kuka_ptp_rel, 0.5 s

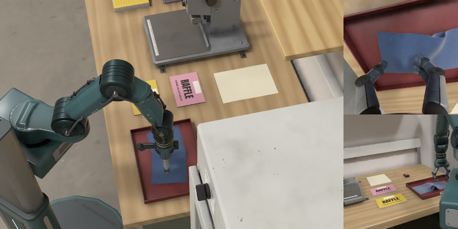R joints 71 -12 35 124 1 21 -98, 249 -370 933, 1 0 -100, 79 61 1, 49, tips 0 -34 122, 10 30 123, -10 29 123. Torso joints 768. Camera -536 -986 2556, 48 35 -81, 55 -84 -4

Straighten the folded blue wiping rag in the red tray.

PTP_REL {A1 0.50, A2 0.40, A3 6.95, A4 -1.17, A5 -0.23, A6 -5.72, A7 -0.48}
GRIP(41.2)
SET_thumb({thumb_x 0.0, thumb_y 1.7, thumb_z 0.0})
SET_index({index_x 0.0, index_y -0.3, index_z -0.4})
SET_middle({middle_x 0.0, middle_y 0.0, middle_z -0.4})
